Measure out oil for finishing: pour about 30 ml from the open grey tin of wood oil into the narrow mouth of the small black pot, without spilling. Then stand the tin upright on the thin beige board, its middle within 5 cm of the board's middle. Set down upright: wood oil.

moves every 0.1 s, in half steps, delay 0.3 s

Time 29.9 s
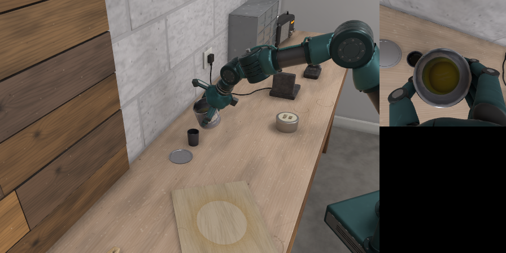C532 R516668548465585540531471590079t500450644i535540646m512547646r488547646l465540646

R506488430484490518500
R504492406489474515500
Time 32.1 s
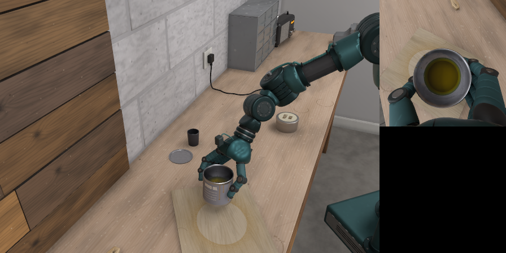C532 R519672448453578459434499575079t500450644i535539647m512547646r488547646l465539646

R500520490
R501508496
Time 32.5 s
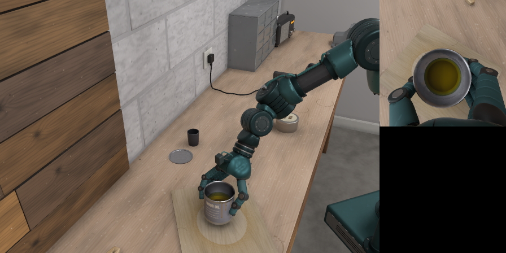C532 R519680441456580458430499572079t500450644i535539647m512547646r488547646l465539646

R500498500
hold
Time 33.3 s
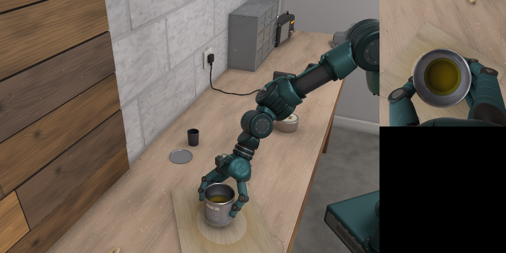C532 R519681440456580458430499572079t500450644i535539647m512547646r488547646l465539646

R500502500
R500506500
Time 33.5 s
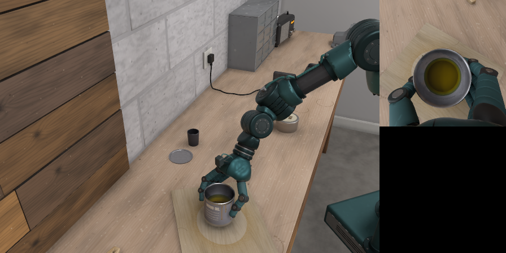C532 R519681440456580458430499572079t500450644i535539647m512547646r488547646l465539646

R500510500501500498500
R500510500
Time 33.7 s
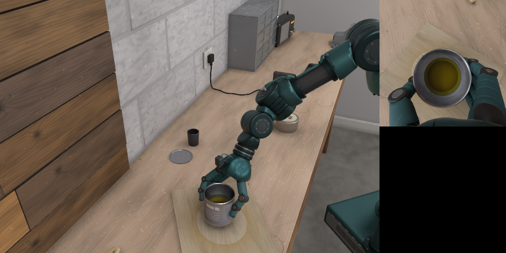C532 R519681440456580458430499572079t500450644i535539647m512547646r488547646l465539646

R500510500
R502510501
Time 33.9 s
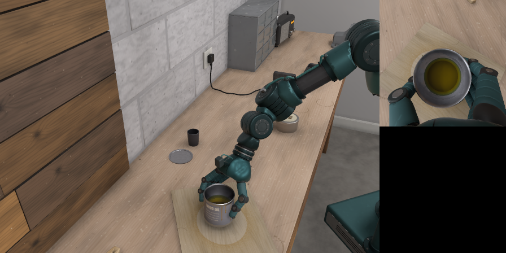C532 R519682440456580458430499572079t500450644i535539647m512547646r488547646l465539646

R502510501
R500498500
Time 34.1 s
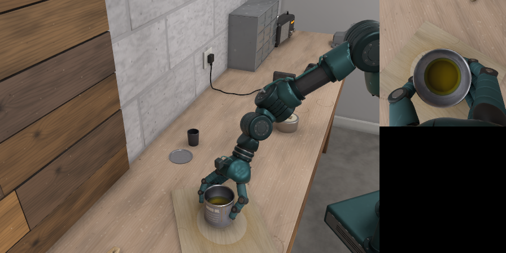C532 R519683440457580459430500572079t500450644i535539647m512547646r488547646l465539646

hold
hold
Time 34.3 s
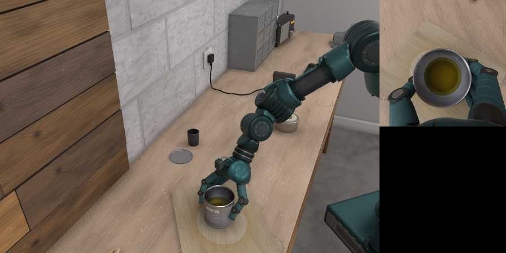C532 R519683440456580459430499572079t500450644i535539647m512547646r488547646l465539646

hold
hold
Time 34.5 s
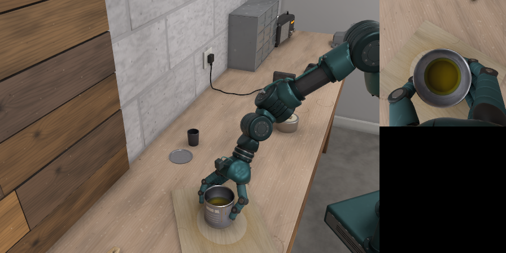C532 R519683440457580459430499572079t500450644i535539647m512547646r488547646l465539646

hold
R502500501t500519499i500494499m500492500r500492500l500493499
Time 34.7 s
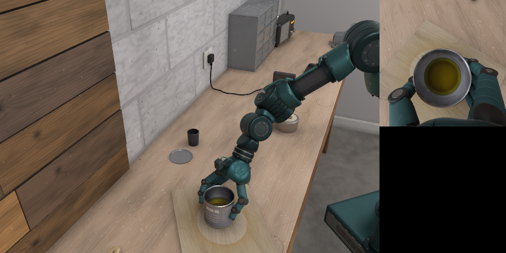C532 R519683440457580459430499572079t500450644i535539647m512547646r488547646l465539646

Rt500502500i500499500m500499500r500499500l500499500
Rt500499500i500501500m500501500r500501500l500501500
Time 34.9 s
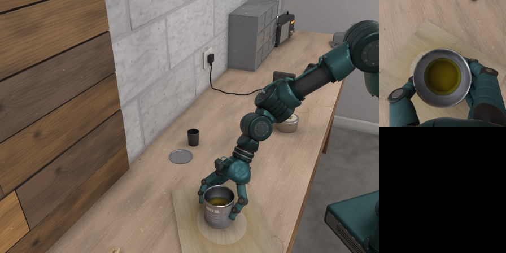C532 R519683440457580459430499572079t500450644i535539647m512547646r488547646l465539646

R500500500
Rt500499500i500501500m500501500r500501500l500501500
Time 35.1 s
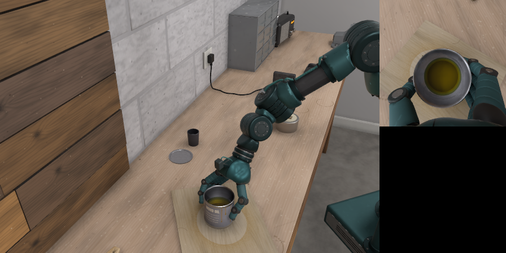C532 R519683440457580459430499572080t500450644i535539647m512548646r488547646l465540646

Ri500501500m500501500r500501500l500501500
Rt500496500i500505500m500505500r500505500l500505500
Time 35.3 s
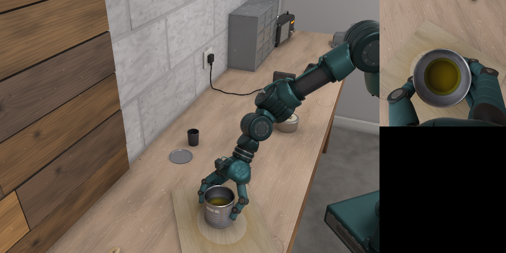C532 R519683440457580459430499572083t500448644i535540647m512549646r488548646l465541646

Rt500493500i500513499m500507500r500507500l500513500
Rt500490500i500518499m500510500r500510500l500517500
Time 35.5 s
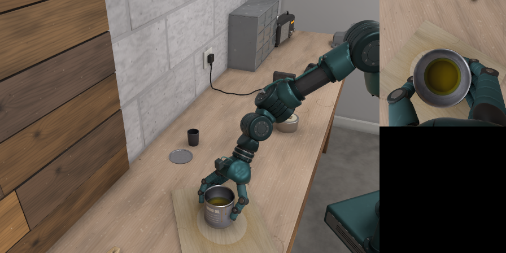C532 R519683440457580459430499572084t500447644i535541647m512549646r488549646l465541646

Rm500508500r500508500
Rt500496500i500508500m500504500r500504500
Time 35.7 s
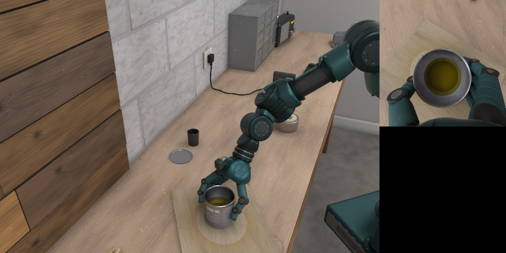C532 R519683440457580459430499572087t500446644i535543647m512551646r488551646l465544646

Ri500502500
Rm500499500
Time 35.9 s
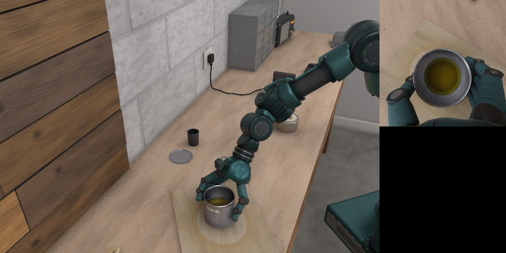C532 R519683440457580459430500572098t500441644i535555647m512557647r488557647l465555647

hold
R500496500t500498500i500501500m500501500r500501500l500502500
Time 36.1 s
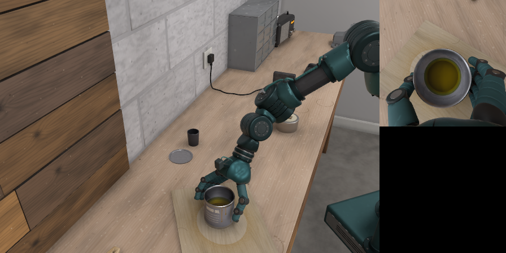C532 R519683440457580459430500572102t500439644i535559647m512560647r488559647l465559647

R502486501t500494500i500505500m500505500r500504500l500505500
R505470504t500491500i500508500m500508500r500508500l500508500
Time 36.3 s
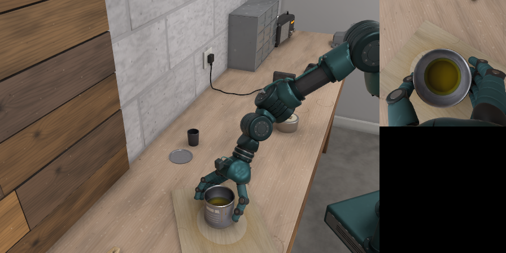C532 R519683440457580459430500572101t500440644i535559647m512559647r488559647l465559646

R505454506t500490500i500509500m500510500r500508500l500508500
R510436510t500494501i500508500r500508500l500508500
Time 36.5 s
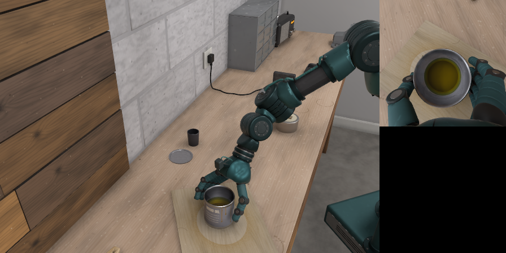C532 R519683440457580459430500572103t500439644i535560647m512560647r488560647l465560647

R517422515t500495500m500505500r500505500
R522412521t500496500m500502500
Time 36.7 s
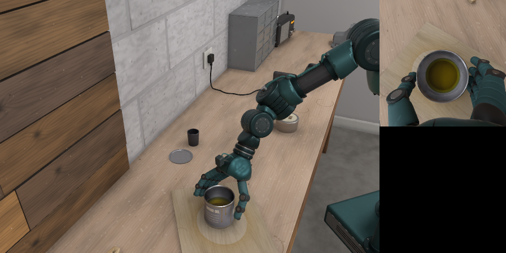C532 R520679441457580459430499572113t500434644i535565647m512565647r488565647l465565647

R524418525t500497500
R525428523
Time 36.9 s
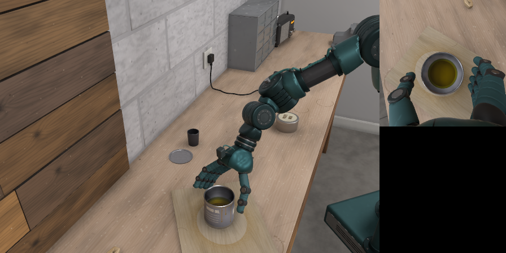C532 R521673442457580459430499572122t500430644i535570647m512570646r488570647l465570646

R521444518
R513462512
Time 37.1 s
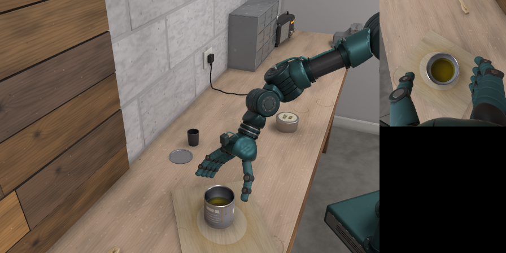C532 R524664444457580459431499572126t500428644i535572647m512572646r488571647l465571647

R507476508
R504488505
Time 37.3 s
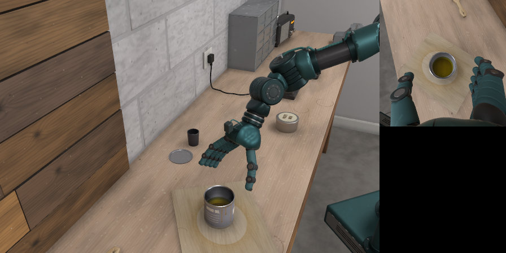C532 R526656446456580459431499572126t500426644i535572647m512572646r488572647l465571647

hold
hold
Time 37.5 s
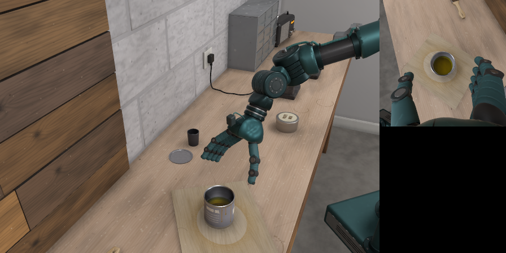C532 R527653447457580459430499572126t500426644i535572647m512572646r488572647l465571647

R500500500
hold
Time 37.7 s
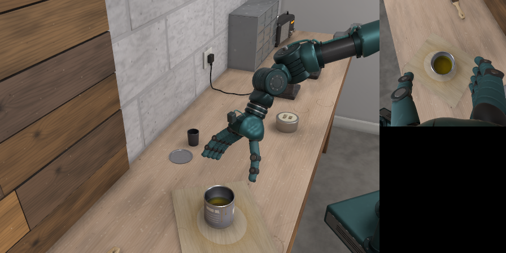C532 R528652448457580459430499572126t500426644i535572647m512572646r488572647l465571647

hold
hold
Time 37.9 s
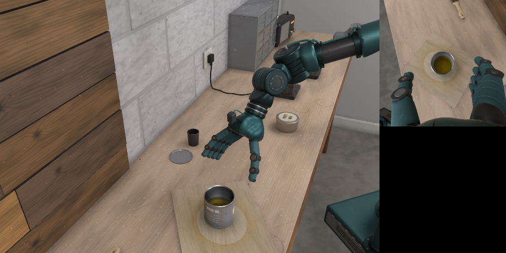C532 R528652448457580459430499572126t500426644i535572647m512572646r488572647l465571647

hold
hold
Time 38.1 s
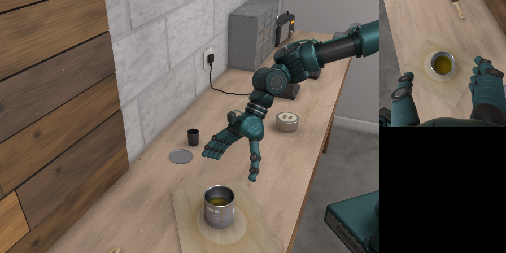C532 R528652448457580459430499572126t500426644i535572647m512572646r488572647l465571647

hold
hold
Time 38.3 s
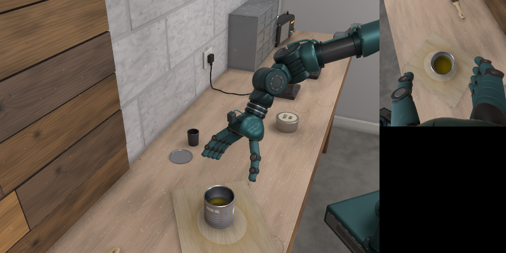C532 R528652448457580459430499572126t500426644i535572647m512572646r488572647l465571647

hold
hold
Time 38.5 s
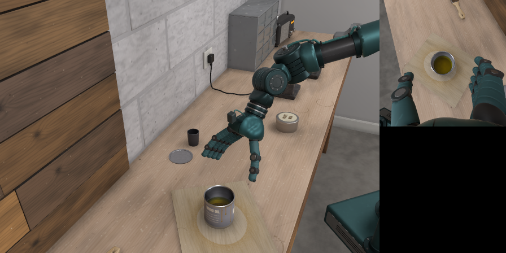C532 R528652448457580459430500572126t500426644i535572647m512572646r488572647l465571647

hold
hold
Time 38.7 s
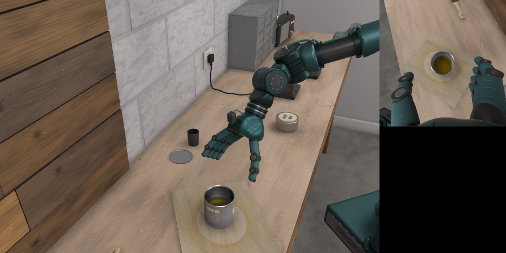C532 R528652448457580459430500572126t500426644i535572647m512572646r488572647l465571647

hold
hold
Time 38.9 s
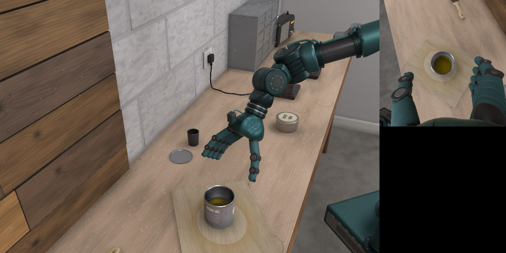C532 R528652448457580459430500572126t500426644i535572647m512572646r488572647l465571647

hold
hold
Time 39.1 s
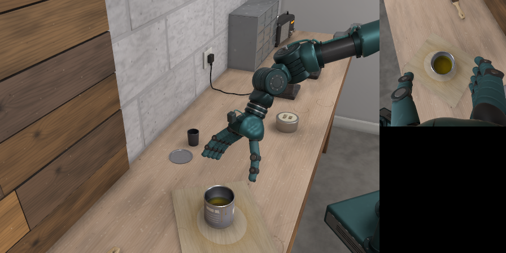C532 R528652448457580459430500572126t500426644i535572647m512572646r488572647l465571647

done
